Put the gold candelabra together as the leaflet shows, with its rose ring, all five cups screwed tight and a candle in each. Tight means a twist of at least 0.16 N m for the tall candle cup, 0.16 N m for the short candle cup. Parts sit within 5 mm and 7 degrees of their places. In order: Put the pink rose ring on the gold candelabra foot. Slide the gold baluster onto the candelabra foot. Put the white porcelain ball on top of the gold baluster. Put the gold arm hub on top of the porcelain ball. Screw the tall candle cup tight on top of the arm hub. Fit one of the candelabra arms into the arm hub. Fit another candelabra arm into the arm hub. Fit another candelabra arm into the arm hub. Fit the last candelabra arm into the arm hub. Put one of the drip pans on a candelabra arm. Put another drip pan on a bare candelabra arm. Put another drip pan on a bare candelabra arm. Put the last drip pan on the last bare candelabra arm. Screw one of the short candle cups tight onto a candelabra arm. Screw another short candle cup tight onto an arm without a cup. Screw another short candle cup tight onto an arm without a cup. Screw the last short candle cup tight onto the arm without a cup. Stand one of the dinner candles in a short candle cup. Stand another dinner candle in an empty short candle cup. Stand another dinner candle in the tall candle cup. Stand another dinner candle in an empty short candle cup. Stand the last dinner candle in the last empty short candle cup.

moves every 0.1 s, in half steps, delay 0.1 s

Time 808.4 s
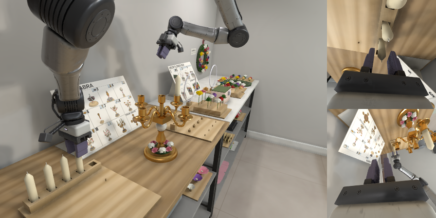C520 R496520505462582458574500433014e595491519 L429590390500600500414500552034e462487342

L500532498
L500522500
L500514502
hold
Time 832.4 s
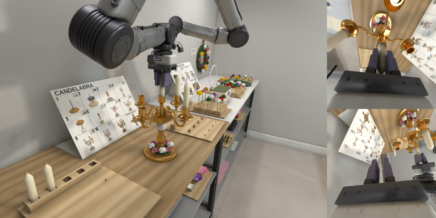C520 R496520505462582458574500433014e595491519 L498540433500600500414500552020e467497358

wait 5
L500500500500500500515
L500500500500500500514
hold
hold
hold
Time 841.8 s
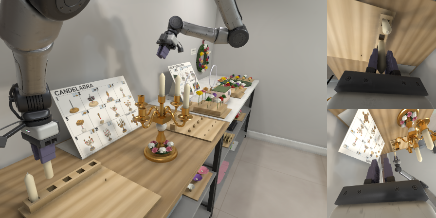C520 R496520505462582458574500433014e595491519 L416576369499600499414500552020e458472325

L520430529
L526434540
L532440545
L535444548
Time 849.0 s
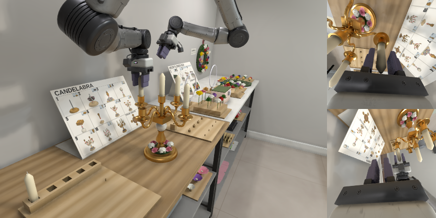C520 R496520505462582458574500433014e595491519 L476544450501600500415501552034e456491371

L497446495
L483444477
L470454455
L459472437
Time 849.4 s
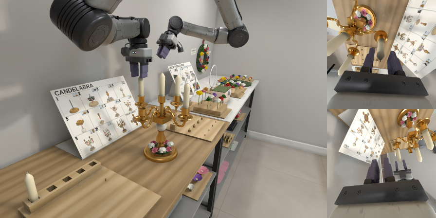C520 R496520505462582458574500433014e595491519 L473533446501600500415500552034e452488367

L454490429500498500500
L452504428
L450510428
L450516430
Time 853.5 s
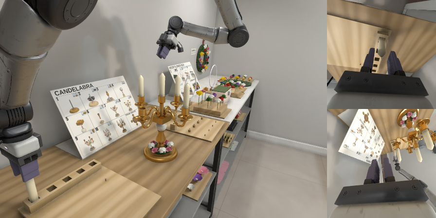C520 R496520505462582458574500433014e595491519 L409588358500600499414501551034e458480335

L502538500
L500536500
L498532500
L500522502
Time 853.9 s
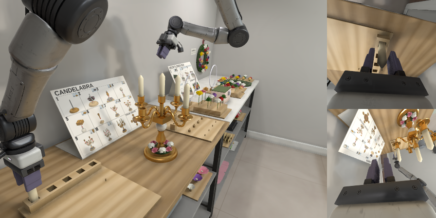C520 R496520505462582458574500433014e595491519 L409595358500600500414501552034e458485343

L500512500
L500506500
hold
hold
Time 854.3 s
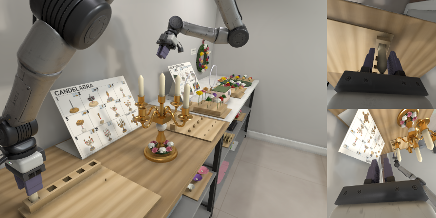C520 R496520505462582458574500433014e595491519 L409597358500600500414501552034e459487346

hold
L498498498502500500496
hold
L500500498500500500500
L502502500500500500496
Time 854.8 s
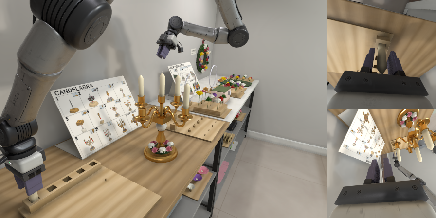C520 R496520505462582458574500433014e595491519 L409597358500600500414500551030e459487345

hold
L500500500500500500496
hold
L500500500500500500496
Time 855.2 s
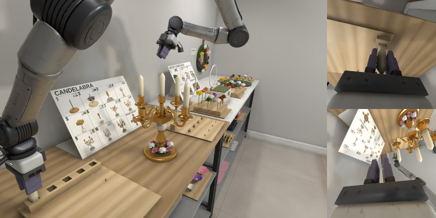C520 R496520505462582458574500433014e595491519 L409597358500600500414500551023e459487345

L500500500
L500500500500500500496
hold
L500500500500500500496
hold
L500500500500500500505
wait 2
L500492500
L500484500e491482476
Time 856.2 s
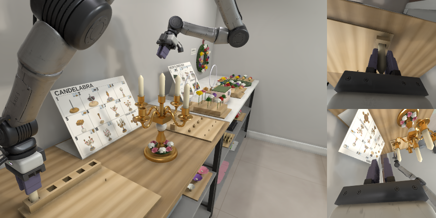C520 R496520505462582458574500433014e595491519 L409597358500600500414500551020e459486345

L498468500
L498452500
L500438498
L502432498
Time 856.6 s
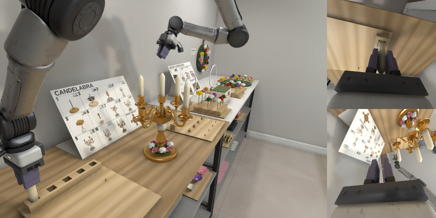C520 R496520505462582458574500433014e595491519 L409589358500600500414500551020e457479335

L502430500
L503432505
L509434507
L514436512
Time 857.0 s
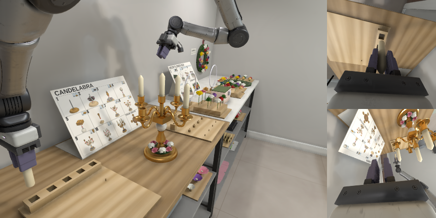C520 R496520505462582458574500433014e595491519 L410575358500600500414500551020e457470324

L524438518
L531442525
L538448530
L540452532
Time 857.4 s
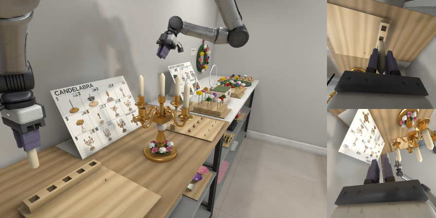C520 R496520505462582458574500433014e595491519 L415563362500600500414500551020e459464317

L542454532
L540454532
L539456534
L541456534e499482490
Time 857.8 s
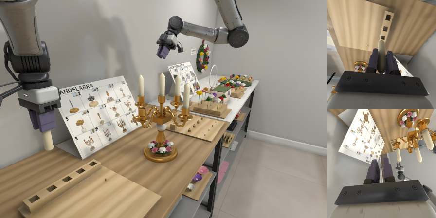C520 R496520505462582458574500433014e595491519 L423553369500600500414500551020e461460313

L543458535
L545462535
L547466535
L551470538
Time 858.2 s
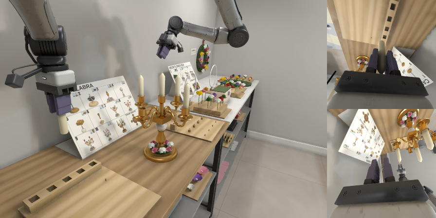C520 R496520505462582458574500433014e595491519 L432545376500600500414500551020e461458311

L553474538
L555478540
L555480540
L555480540
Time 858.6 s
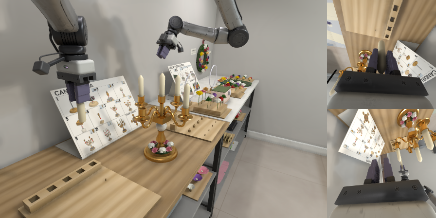C520 R496520505462582458574500433014e595491519 L443539384500600500414500551020e462460312

L557480539
L557480539
L555482540
L553482540
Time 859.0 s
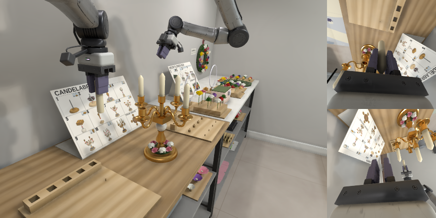C520 R496520505462582458574500433014e595491519 L454535392500600500414500551020e461464315

L555484540
L557488539
L557494539
L557496541
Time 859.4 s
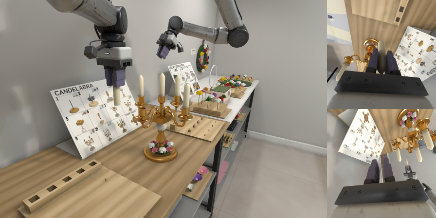C520 R496520505462582458574500433014e595491519 L466532400500600500414500551020e461470321

L559500541
L557504539
L548518531
L533528525e504528529
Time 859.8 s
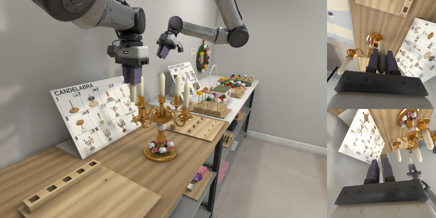C520 R496520505462582458574500433014e595491519 L477533408500600500414500551020e462479329

L520528515
L511518508
L504510503
L502504500
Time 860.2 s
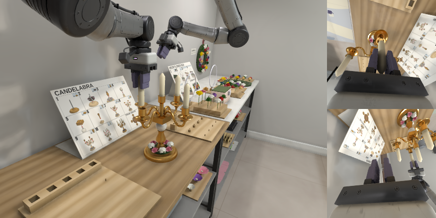C520 R496520505462582458574500433014e595491519 L481538411500600500414500551020e462482332

hold
hold
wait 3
L500502500
L502504500
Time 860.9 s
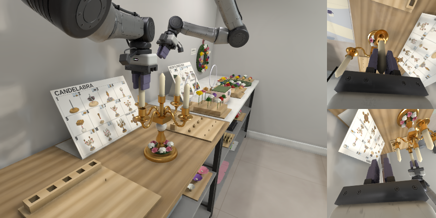C520 R496520505462582458574500433014e595491519 L481538411500600500414500551020e462482332

L502506500
L502508500
L500510500
L500510500
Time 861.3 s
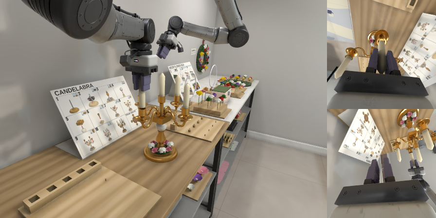C520 R496520505462582458574500433014e595491519 L481539411500600500414500551020e463482332

L500510500
L500510500
L500510502
L500510502
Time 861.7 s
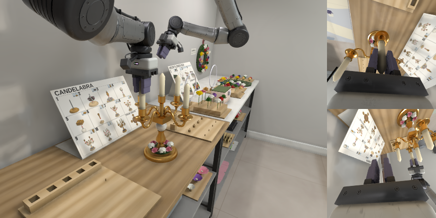C520 R496520505462582458574500433014e595491519 L481541411500600500414500551020e463483332

L500510500
L500510500
L500510500
L500510500
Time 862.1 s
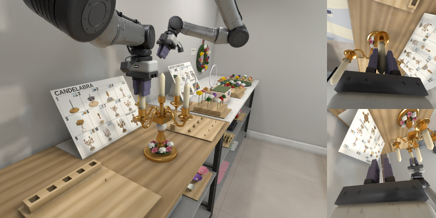C520 R496520505462582458574500433014e595491519 L481544411500600500414500551020e464483332

L500510498
L500510498
L500510500
L500510500
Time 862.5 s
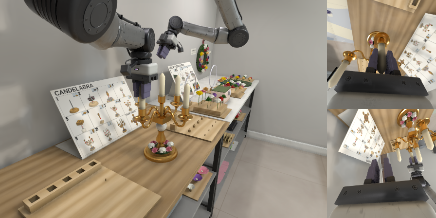C520 R496520505462582458574500433014e595491519 L481546411500600500414500551020e464484332

L500500500
L502498500
hold
hold
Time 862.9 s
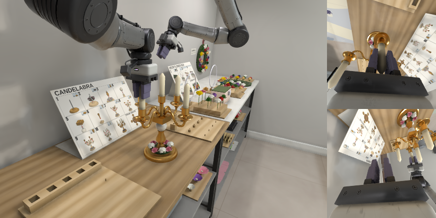C520 R496520505462582458574500433014e595491519 L481546411500600500414500551020e464484332

hold
hold
L500500500500500500514
hold
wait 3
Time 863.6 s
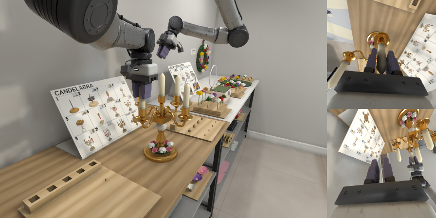C520 R496520505462582458574500433014e595491519 L481546411500600500414500551034e464484332

hold
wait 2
L500492502500500500540
L500482502500500500540
L500464500500500500540
